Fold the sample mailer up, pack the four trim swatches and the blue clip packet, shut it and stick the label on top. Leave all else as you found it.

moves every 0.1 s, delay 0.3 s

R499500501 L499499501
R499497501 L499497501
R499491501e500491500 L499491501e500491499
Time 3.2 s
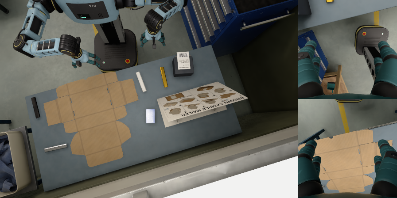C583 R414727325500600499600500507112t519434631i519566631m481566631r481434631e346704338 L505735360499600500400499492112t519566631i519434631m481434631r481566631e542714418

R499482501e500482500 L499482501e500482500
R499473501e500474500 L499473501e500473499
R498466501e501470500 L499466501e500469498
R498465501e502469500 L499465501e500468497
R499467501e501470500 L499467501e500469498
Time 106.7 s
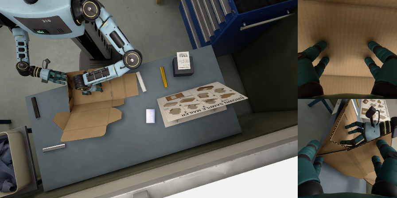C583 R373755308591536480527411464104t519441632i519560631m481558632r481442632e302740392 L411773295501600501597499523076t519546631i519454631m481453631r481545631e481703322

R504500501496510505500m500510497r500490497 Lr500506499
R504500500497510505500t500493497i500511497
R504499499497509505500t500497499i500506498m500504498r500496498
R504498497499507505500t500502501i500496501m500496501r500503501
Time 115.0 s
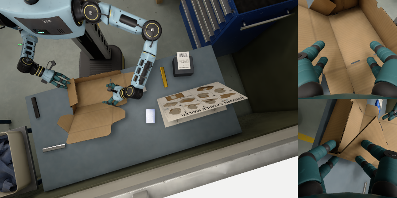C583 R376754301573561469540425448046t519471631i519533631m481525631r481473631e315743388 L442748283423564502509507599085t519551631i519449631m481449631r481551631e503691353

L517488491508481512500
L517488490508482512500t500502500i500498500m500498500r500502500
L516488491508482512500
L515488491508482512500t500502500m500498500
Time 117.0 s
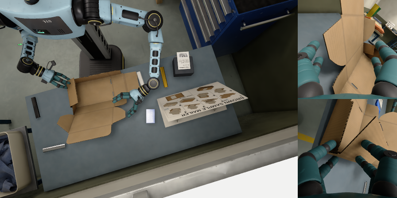C583 R376754301573561469540425448046t519472631i519533631m481525631r481473631e315743388 L465738262424523439438445556106t519561631i519439631m481439631r481561631e502701369

L493509486497505513500t500494500i500506500m500507500r500494500e477543482
L488507488493512513500t500498500i500504501m500504501r500496501e471545472
Rt500491500i500504500m500512500r500490500 L483506490492515513500t500492501i500513501m500513501r500487501e469540467
Rt500501500i500497500m500500499r500500501 L480504492492515512500t500496499i500503499m500503499r500497499e468533466
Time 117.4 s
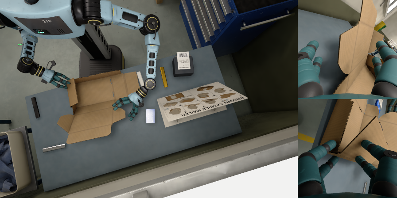C583 R376754301573561468540425448046t519472631i519534631m481525631r481473631e315743388 L465742256430517430440433544098t519557632i519443633m481444632r481557633e497712367

Rt500495500i500500501m500507500r500495500 L478503494492514511500t500491499i500507498m500507498r500493498e469527466
Rt500495500i500503500m500508500r500494500 L477501494493514510500t500493499i500504498m500505498r500496498e469522466
Rt500493500 L478500495493512509500t500490500i500508499m500508499r500492499e472516468
Ri500503500r500494500 L484500497496508506500t500489500i500510500m500511500r500490500e480509477
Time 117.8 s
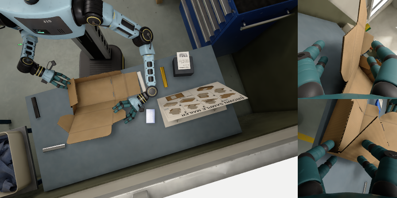C583 R376754301573561468540425448052t519468631i519536631m481529631r481469631e315743388 L460743253419500442458430558084t519551632i519451633m481452633r481549633e487725356

Rt500498500i500502500 Lt500489500i500511500m500512500r500489500e490504489
Lt500489500i500511500m500512500r500489500
Lt500488500i500511500m500512500r500489500
Ri500499500 Lt500488500i500512500m500512500r500488500
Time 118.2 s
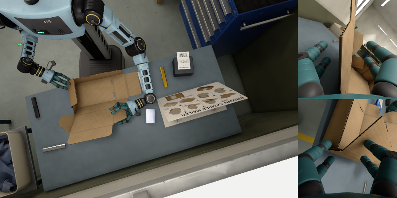C583 R376754301573561468540425448061t519462631i519539631m481537631r481463631e315743388 L453744251413488453473431567065t519540632i519459632m481460631r481541632e479729348

Ri500498500 Lt500494500i500511500m500505500r500489500
Ri500497500 Lt500495499i500506499m500505499r500494499
Lt500494498i500508498m500508498r500492498
Ri500496500 L498498501t500498500i500502500m500503500r500498500
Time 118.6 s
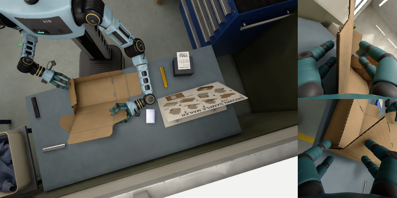C583 R376754301573561468540425448063t519462631i519541631m481537631r481462631e315743388 L453744251413488453473431568039t519526632i519471632m481473631r481529632e479729348

Li500501500r500499500
Ri500496500
Ri500495500 Lt500501500
hold
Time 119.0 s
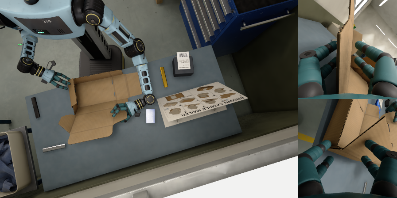C583 R376754301573561468540425448062t519462631i519540631m481538631r481462631e315743388 L453744251413488453473431567027t519522631i519478631m481478631r481522631e479729348

Ri500495500
Ri500495500 Lt500497500i500502500m500503500r500498500
Ri500495500 L500500500t500495500i500505500m500505500r500495500
Ri500495500 L501500500t500495500m500505500
Ri500495500 L502500500t500495500i500505500m500505500r500495500
L502500500t500495500i500505500m500505500r500495500
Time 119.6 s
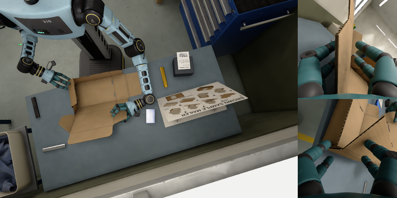C583 R376754301573561468540425448061t519462631i519539631m481538631r481462631e315743388 L453744251413488453473431567026t519521631i519479631m481479631r481521631e479729348

Ri500495500 Lt500495500i500505500m500505500r500495500
Lt500495500i500505500m500505500r500495500
Lt500495500i500505500m500505500r500495500
Lt500495500i500505500m500505500r500495500
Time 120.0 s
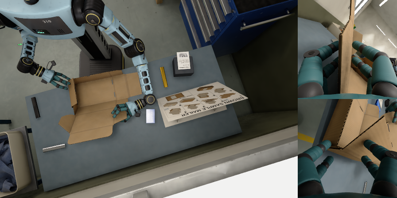C583 R376754301573561468540425448061t519462631i519538631m481538631r481462631e315743388 L454744251413488453473431567014t519515631i519484631m481485631r481516631e479729347

Lt500495500i500505500m500505500r500495500
Lt500495500i500505500m500505500r500495500
Lt500495500i500505500m500505500r500495500
Lt500500499i500501500m500501500r500495500
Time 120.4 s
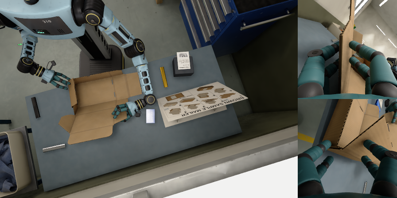C583 R376754301573561468540425448060t519462631i519538631m481538631r481462631e315743388 L454744251413488453473431567003t519509631i519490631m481490631r481510631e479729347

L499498503498500499500t500495497i500507497m500508496r500494497
R500500501499500499500 L498496506495500499500t500490495i500514493m500515492r500488493
R501500500 L497493510491500498500t500486493i500520488m500521488r500482489
R502500500i500497500 L497492512489500498500t500488494i500519489
R502500500500500499500 L497491513488501497500m500519490r500483491
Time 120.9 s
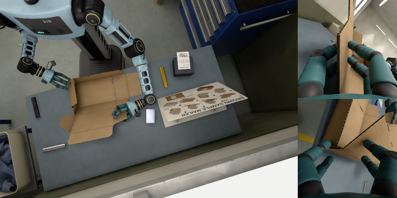C583 R376754301573561468540425448059t519462631i519537631m481538631r481462631e315743388 L454744251413488453473433569000t519507631i519492631m481492631r481507631e479729348

R502500500500500498500i500498500 L496491513487501497500i500519490
Ri500499500 L496491514487501497500
R501500499499500498500i500501500 L496492514487500498500
R501500499 L496492515487500498500
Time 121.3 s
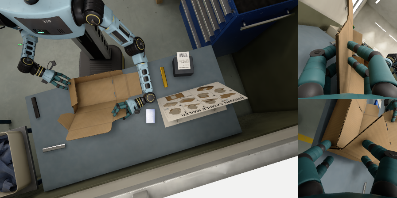C583 R376754301574559468539424448057t519462631i519535631m481538631r481462631e315743388 L453741255412484455471443577000t519506630i519492631m481493631r481507630e480730351

R501500499499500499500i500502500 L496493515487500498500
R501500499499500499500i500502500 L496493515487500497500
R502500499499500498500t500501500i500502500 L495494515487500497500
Ri500502500 L495494515487500497500
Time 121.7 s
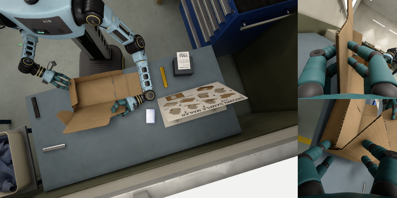C583 R377754300575558468537423449058t519461631i519536631m481538631r481462631e315743389 L452738260412480458470456584000t519506630i519492631m481493631r481507630e479731355

R502501499500500498500i500502501 L496495516487501498500
R502501499t500502500 L496496516487501498500
R502500499499500498500 L496497516488501497500
R502500499 L495498516488500497500
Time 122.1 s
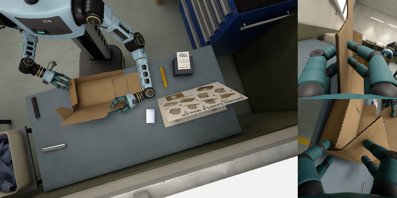C583 R377754300576556468536422449061t519461631i519538631m481538631r481462631e315743389 L451736265411477461468469590000t519506630i519492631m481493631r481507630e479733359

R502500499499500498500t500502500 L495498515487500497500
R501500499 L495498514488500498500
Rt500503500
hold
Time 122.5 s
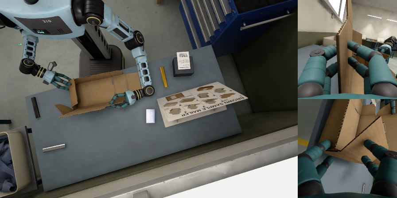C583 R378754300577554467534421450062t519461631i519539632m481538631r481462631e315743389 L450734270410475464467483593000t519506630i519492631m481493631r481507630e478734362

Ri500500499
Ri500499499 Lt500490495r500482490
hold
hold
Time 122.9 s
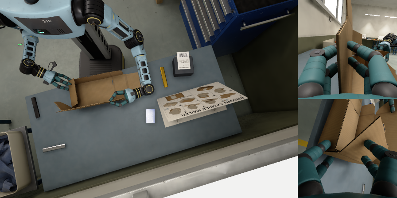C583 R378754300578554467534420450061t519462631i519539632m481538631r481462631e315743389 L449734272410474466467489594000t519506630i519492631m481494631r481507630e477734363

hold
R501500500500498502500 L498500502498500499500e503498501
R503500499500497504500i500498500 L498500503497500499500
R504500499500496506500 L498500504496500499500
R504500500501495507500 L498500504496500499500
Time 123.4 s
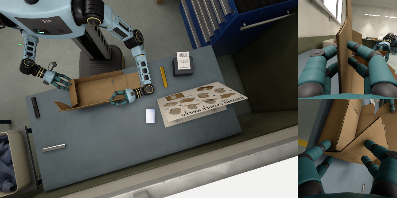C583 R378754300578554468534421450061t519462631i519539631m481538631r481462631e315743388 L449734272410473466468490594000t519506630i519492631m481494631r481507630e477734363

R504500500501495507500t499502500i500499501 L498500504496500499500
R504501500501495507500 L498500504496500499500
R503501500500496508500 L498500505497500499500
R503501501499496508500 L498500505497500499500
